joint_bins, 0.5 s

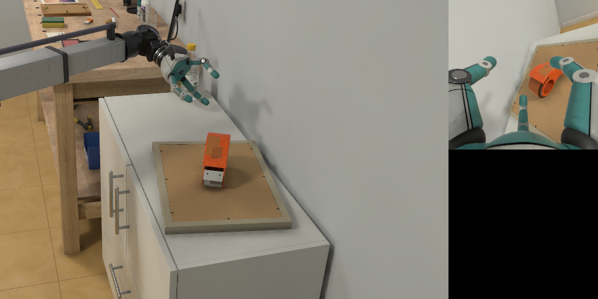R joints -30 183 183 -70 -89 -116, 865 209 253, 48 -80 -35, -54 4 -84, 99, tips 0 -58 147, 50 29 147, -50 29 147. Torso joints 679. Camera 345 -1273 924, 33 82 -48, 94 -34 8

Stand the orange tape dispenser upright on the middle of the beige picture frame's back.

done
